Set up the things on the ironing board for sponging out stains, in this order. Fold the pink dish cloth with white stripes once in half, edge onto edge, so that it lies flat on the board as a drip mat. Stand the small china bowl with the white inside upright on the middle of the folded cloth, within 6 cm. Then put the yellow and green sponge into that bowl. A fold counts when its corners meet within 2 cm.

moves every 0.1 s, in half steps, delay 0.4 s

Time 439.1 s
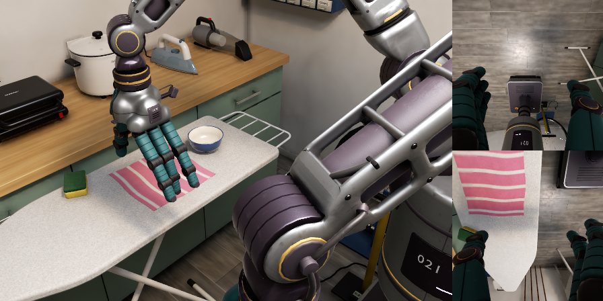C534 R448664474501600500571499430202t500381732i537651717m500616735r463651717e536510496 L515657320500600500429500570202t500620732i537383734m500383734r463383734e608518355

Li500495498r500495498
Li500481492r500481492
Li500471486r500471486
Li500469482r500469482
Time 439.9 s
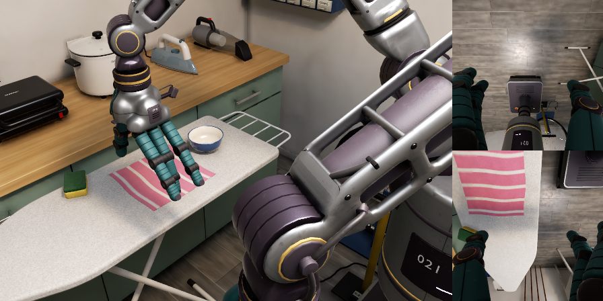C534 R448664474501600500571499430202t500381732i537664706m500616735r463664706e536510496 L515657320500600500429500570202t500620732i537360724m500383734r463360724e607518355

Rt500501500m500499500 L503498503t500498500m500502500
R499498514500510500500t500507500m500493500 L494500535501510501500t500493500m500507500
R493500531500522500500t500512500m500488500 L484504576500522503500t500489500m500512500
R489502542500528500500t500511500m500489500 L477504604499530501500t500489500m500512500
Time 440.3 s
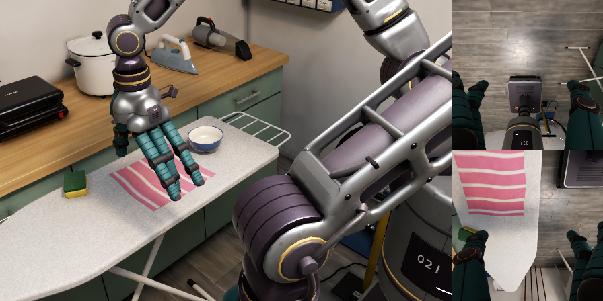C534 R448664474501600500571499430202t500381732i537664706m500616735r463664706e536510496 L515657320500600500429500570202t500620732i537339709m500383734r463339709e607518355

R489500542500528500500t500509499m500489499 L477504609499530501500t500491500m500511500
R489500539500528500500t500507499m500489499 L476506605501530501500t500493500m500511500
R491500538501528499500t500506500m500489500 L480508601501530501500t500494500m500511500
R491500538503528500500t500506500m500488500 L479506599503528503500t500494499m500511500
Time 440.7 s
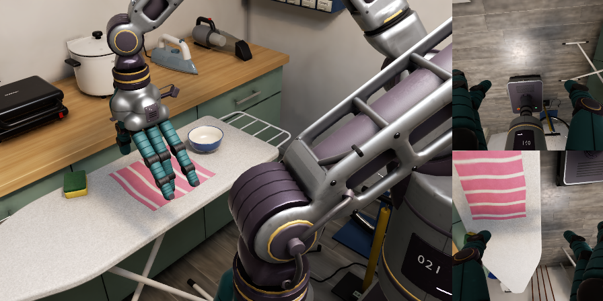C534 R447665478501600500563499422188t500390732i537664706m500606735r463664706e535511496 L512659330499600500437499578188t500610732i537343713m500394735r463343713e607517357

R492500539501528501500t500508500m500487500 L477504604503528503500t500493499m500511500
R491500541501528501500t500508500m500488500 L477506604501530501500t500492500m500511500
R491500541501528499500t500509500m500488500 L477506606501530501500t500491500m500511500e472516525
R491502541501528499500t500508499m500488500 L477506604503528503500t500491500m500512500e473518524
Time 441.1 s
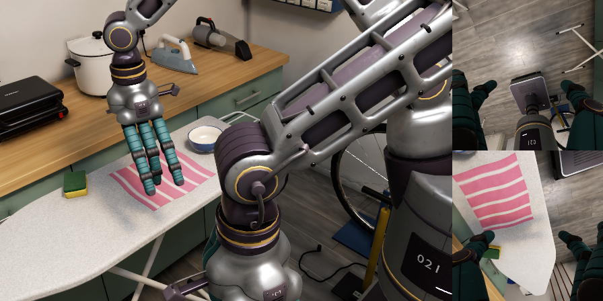C534 R445666486502600500547499412167t500398732i537664706m500594734r463664706e533513497 L507660349499600500454500589168t500602733i537343713m500406735r463343713e604516365

R491500538500528500500t500509499m500488500 L477506601503528503500t500491500m500512500
R491498538501528501500t500509500m500488500 L479506602503530503500t500491500m500512500
R491500541503528500500t500510500m500488500 L477506604503530503500t500490500m500512500
R491502541501528499500t500511500m500488500 L477506601503528503500t500490500m500512500
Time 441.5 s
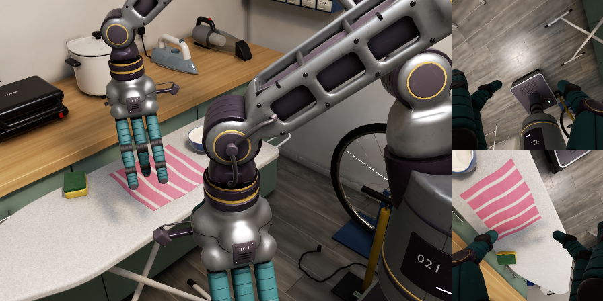C534 R442667495503600500524499403140t500408732i537664706m500577734r463664706e531514498 L501663375498600501477499597142t500592732i537343713m500422735r463343713e599517373

R491502541501528499500t500511500m500488500 L477506604503528503500t500490500m500512500
R491500541501526501500t500511500m500488500 L477506601503528503500t500490500m500512500
R491500538501526501500t500510500m500488500 L477506604504530504500t500490500m500512500
R491500538501528499500t500511500m500488500 L479506602503530503500t500490500m500512500
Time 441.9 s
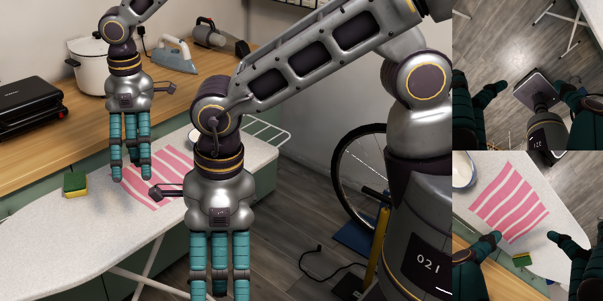C534 R439668504504600500502500400114t500419732i537664706m500562734r463664706e529517499 L495665397497600502500498600117t500582732i537343713m500437735r463343713e594520381

R491500538501528499500t500512500m500488500 L477506604503528503500t500489500m500512500e465536536
R491500541501528501500t500512500m500488500 L476508602503528503500t500488500m500513500
R491500541501528501500t500512500m500495500 L477506601502530506500t500488500m500511500
R492502539501528499500t500512500m500495500 L479506602502530506500t500488500m500506500
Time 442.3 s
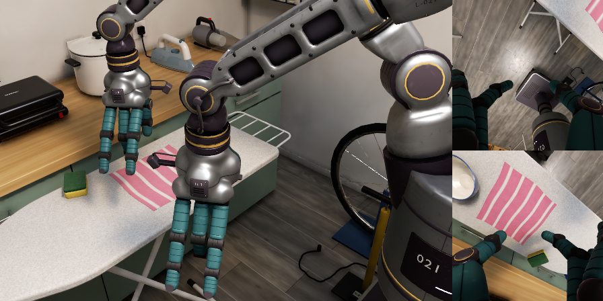C534 R436669512504600499480500402087t500431732i537664706m500547735r463664706e527520501 L489667419497600504522497597090t500570732i537343713m500451735r463343713e588525389

R491500538501528499500t500512500m500497500 L476506602504528504500t500488500m500503500
R491500541501528501500t500512500m500497500 L476506602503528503500t500487500
R491502541501528501500t500512500 L477506601501528504500t500487500m500501500
R492504539500526500500t500507500 L480508601501528504500t500487500
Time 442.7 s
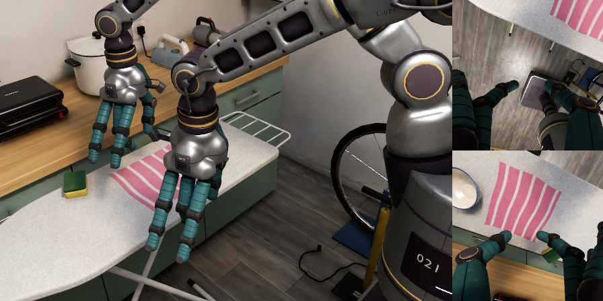C534 R434670521505600499459501409062t500445732i537664706m500535734r463664706e524523502 L484669441496600505544497590063t500557732i537343713m500466735r463343713e582532399

R492506536501522499500t500504499i500498502m500491498r500498503 L479512597504526504500t500495499i500494495m500508498r500494495
R492512534501518499500t500501500i500501500m500499500r500501500 L480518585504518504500t500498500i500493494m500501500r500493494
R493518531501516501500t500501500 L483526571503512503500t500496500m500499500
R494524529501512501500t500509498i500495504m500491497r500495504 L486532563t500496500
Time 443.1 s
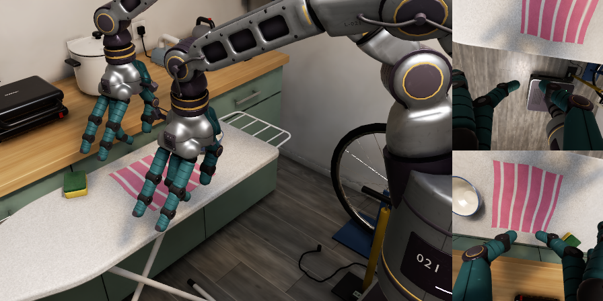C534 R431671529505600498440501420045t500459732i537664706m500532734r463664706e521527504 L478671464497600506562497578046t500542732i537343713m500468735r463343713e576541411

R496530528501508501500t500501500i500499500m500502500r500499500 L491536556
R494536524i500501499m500502500r500501499 L490540552501500504500
R496540522t500500501m500507502 L490540549
R496542522501500501500 L489540550
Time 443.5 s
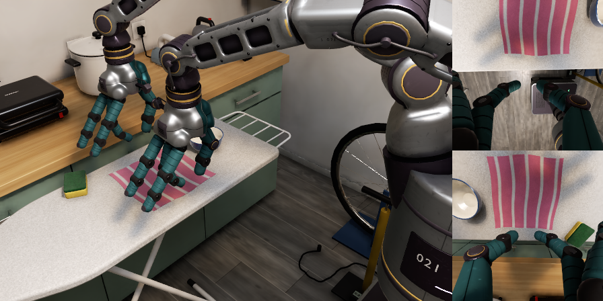C534 R429675537506600498430502429040t500462732i537665706m500530734r463664706e518532506 L473676481498600507572497569039t500536732i537337708m500469734r463337708e571554423

R497542521 L490538549
R498526515 L495526534
hold
hold
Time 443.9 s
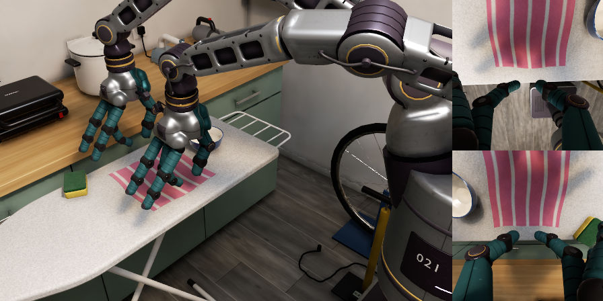C534 R427684542506600498428503431038t500464732i537664706m500530734r463664706e514539508 L471685493497600507572497569038t500535732i537336707m500469734r463336707e569566433

R504492496
hold
hold
R504496502 L504496502
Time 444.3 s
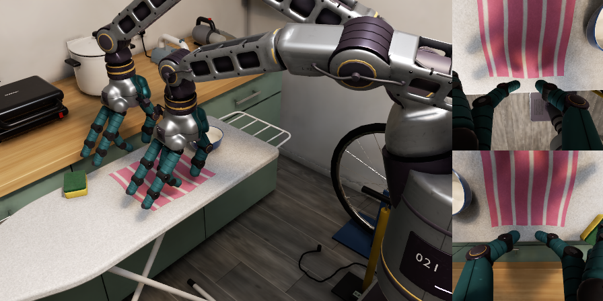C534 R426690545506600498428503431038t500465732i537664706m500531734r463664706e511544510 L469690499497600507572497569038t500535732i537336707m500469734r463336707e568576440

L506494500
hold
hold
hold
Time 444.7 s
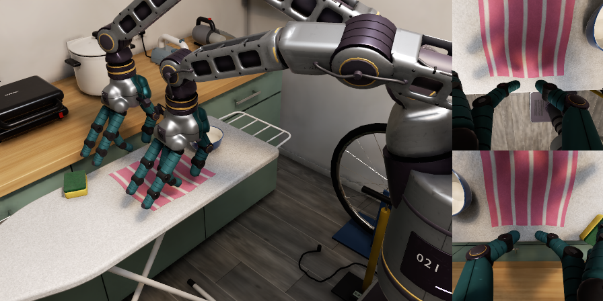C534 R426690544505600498428503431038t500465732i537664706m500531734r463664706e512544510 L469690499496600508572498569038t500535732i537336707m500469734r463336707e568575439

R510512491 L497512505
R519530483 L490530509
R521538479 L489540512
R519534483 L490536509501498501500
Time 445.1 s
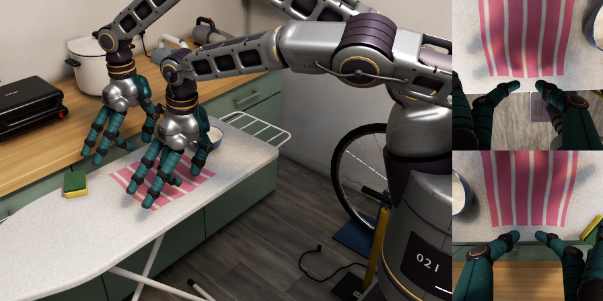C534 R426689544505600498428502431038t500465732i537664706m500531734r463664706e512543510 L469690499496600508572498569038t500535732i537336707m500469734r463336707e568574439

R513526488 L495528507
R509520492 L503518497
R506518498 L509516498495500497500
R504516499 L516520499
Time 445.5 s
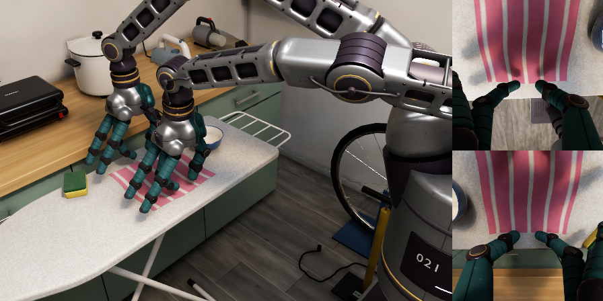C534 R429695541505600498428503431038t500465732i537664706m500531734r463664706e511544509 L467695500497600508572497569038t500535732i537336707m500469734r463336707e567584442

R503508497 L514512498
hold
Rm500502501 Lm500499501
Lm500498502
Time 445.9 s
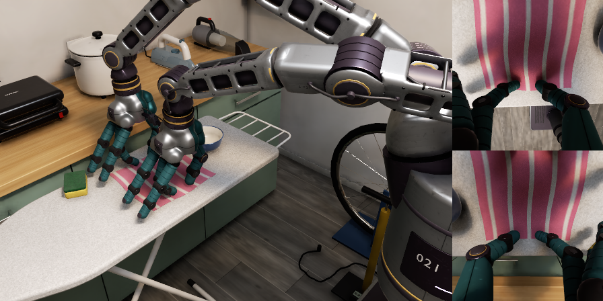C534 R430702540507600496428503431038t500465732i537664706m500531734r463664707e509547510 L464701501493599511572497569037t500534732i537336707m500469734r463336707e567586441

hold
R504506499 Lt500501500
R504508499m500503502 L513508499
Rt500502499i500499501m500498500 Lt500498499m500501500
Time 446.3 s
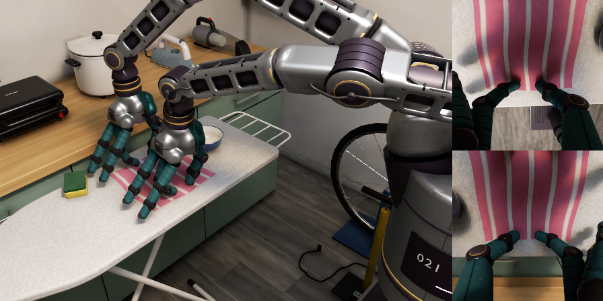C534 R430702540507600496428502431037t500465732i537664706m500531734r463664707e509548510 L464701501493599510572498570036t500534732i537336707m500469734r463336707e567587442

Rt500508498i500493506m500489497r500493506 Lt500493498i500503503m500508497r500503503
Rt500514495i500490508m500480493r500490508 Lt500490497i500509508m500515495r500509508
Rt500516495i500490508m500478492r500490508 Lt500490497i500512510m500513496r500512510
Rt500512497i500490508m500486496r500490508 Lt500491498i500512509m500512497r500512509
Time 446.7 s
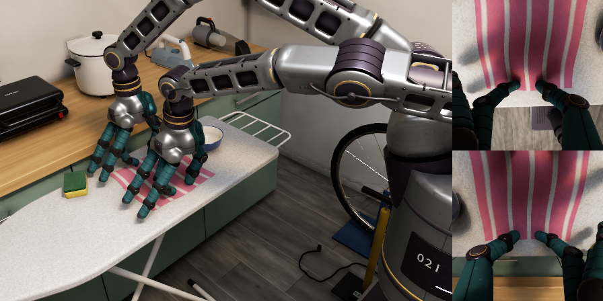C534 R430702540507600496428502431037t500465732i537664706m500530734r463664707e509548510 L462700502491599512571499570038t500535732i537336707m500469735r463336707e567587442

Rt500493504i500509492m500516507r500509493 Li500511508r500511508
Rt500489505m500518508 Lt500505504i500488489m500490505r500488489
Rt500493504i500509492m500508505r500508493
Rt500497502i500494505m500498501r500497502 Lt500508504
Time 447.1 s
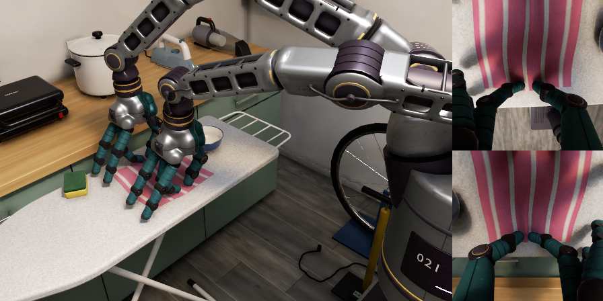C534 R431703541507600497428503431004t500478727i537654715m500510727r463654715e509548510 L465702502494599511572497570014t500525729i537346716m500483730r463346716e567588442

Rt500504499i500492507m500490497r500493506 Lt500502501i500495496m500499501r500495496
Rt500507498i500490508m500487496r500490508 L516508499i500498499m500500501r500498499
Rt500513495i500490507m500479491r500490508 Lt500497499i500500501m500504499r500500501
Rt500515495i500490507m500480491r500490508 Lt500490497i500508507m500514495r500508507
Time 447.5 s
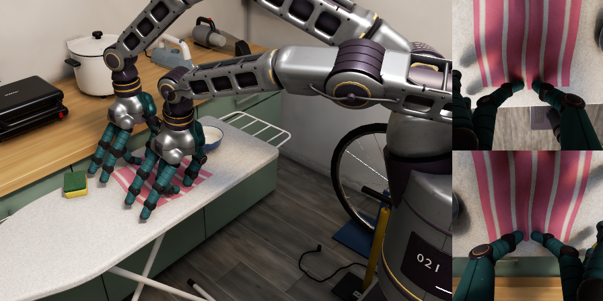C534 R430702540506600497428503431017t500474730i537662708m500520732r463663708e509548510 L464701501494599511572497570017t500525731i537341711m500479733r463341711e567587441

Rt500510497i500489507m500488495r500489507 Lt500483494i500510508m500523491r500510508
Rt500506499i500489507m500494498r500490507 Lt500487496i500513511m500518493r500513511
Rt500503500i500489506m500498500 Lt500493499i500509506m500506499r500509506
Rt500504500i500489506m500497500r500493504 Lt500497500i500506504m500500501r500506504
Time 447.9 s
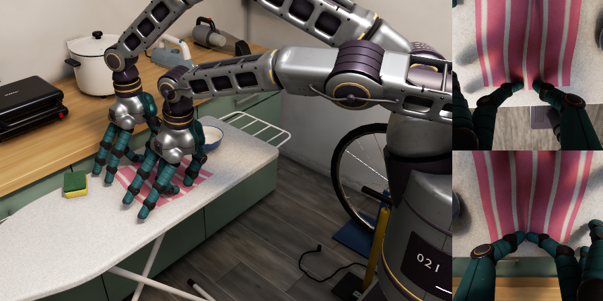C534 R431703541507600497428503431000t500479728i537651717m500507729r463652717e509548510 L464701501494599510572497570020t500527731i537335706m500478734r463335706e567588442

Rt500505499i500489506m500495499r500497502 Lt500499501i500506504m500499502r500506504
Ri500491505m500495499r500498501 Lt500500501i500510506m500498502r500510506
Rt500503500i500493503m500497500r500497501 Lt500501501i500507504m500497502r500507504
Rt500501501m500500501r500498501 Lt500501501i500502501m500497502r500502501
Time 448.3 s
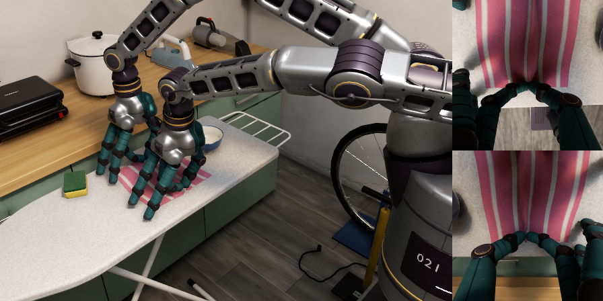C534 R430702540507600497428503431000t500480729i537636726m500508729r463640725e509548510 L465701501494599511572497570000t500516729i537354721m500492729r463354721e567587441

Rt500499501i500499500m500502501r500497501 Lt500502502i500499499m500496502r500499499
Rt500501501i500507497m500498500r500499500 Lt500500501i500496497m500501500r500496497
Rt500509497i500511495m500486494r500502498 Lt500491497i500495496m500513494r500495496
Rt500518493i500508496m500473486r500501499 Lt500482492i500499499m500528486r500499499
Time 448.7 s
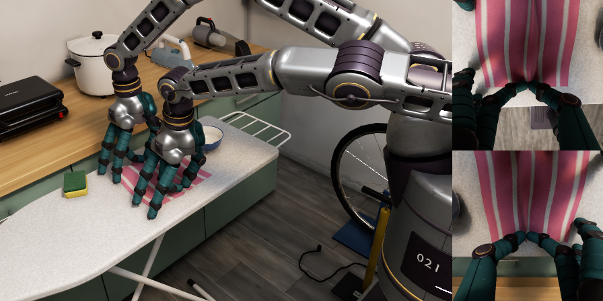C534 R430702541507600497428503431000t500481729i537626732m500509731r463636728e509548510 L465701501494599511572497570000t500516729i537363726m500489731r463363726e567588442

Rt500521491i500501500m500469483r500496501 Lt500479490i500507504m500532483r500507504
Rt500521491i500495503m500469483r500493503 Lt500480491i500511506r500511506
Ri500493503r500493503 Li500511506r500511506
Rt500521491i500494503m500468483r500495503 Li500509504r500509504
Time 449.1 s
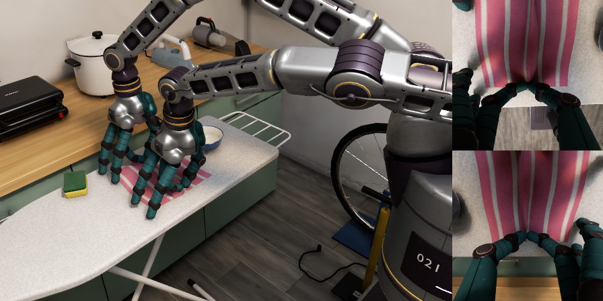C534 R430702541507600497428503431000t500482729i537632728m500509732r463635727e509548510 L465701501494599510572497569000t500514729i537359723m500492731r463359723e567587442

Li500506503r500508504
Ri500498501r500497502 Li500504502
Rr500497501 Lr500506503
Rm500468482 Lt500480490i500502501
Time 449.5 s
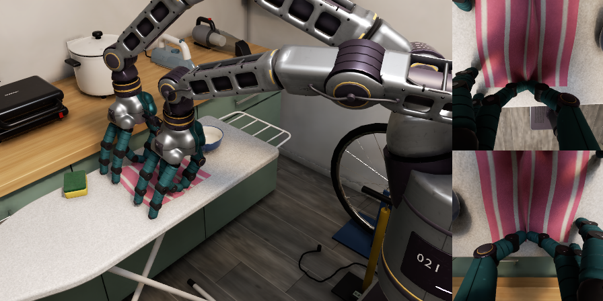C534 R430702540507600497428503431000t500483729i537629730m500509731r463629730e509548510 L465701501494599511572497569000t500513729i537368729m500491731r463367728e567587442

R503496500500500500500t500521490 L504496499500500500500
hold
hold
hold
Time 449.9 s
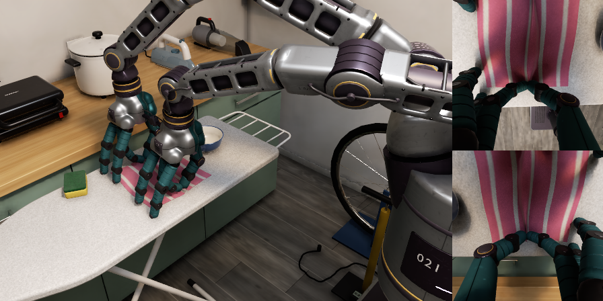C534 R430702541506600497428502431000t500484729i537625732m500509732r463626731e509548510 L460699502489599512571499571000t500513729i537375732m500491731r463375732e567587442

hold
hold
hold
hold
